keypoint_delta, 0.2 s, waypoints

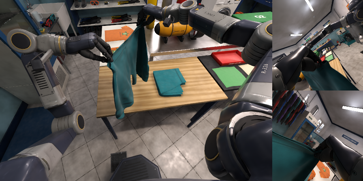R 17 266 639, -54 77 34, -66 -64 40, 0, tips 14 41 125, 22 52 126, 4 51 126, -13 47 122, -27 49 109. L -106 265 346, 63 77 14, -75 64 -17, 0, tips 14 -40 125, 22 -52 126, 3 -50 126, -12 -47 122, -28 -49 109. Base. Camera 1603, -1 80 60, 100 1 0

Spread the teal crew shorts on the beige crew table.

R501500500498499501498498501t505533483i497479490m501489494r500500500l500500500 L500499499499501501499501501t505465483i497520490m502509495r500500500l500499500 B499500500
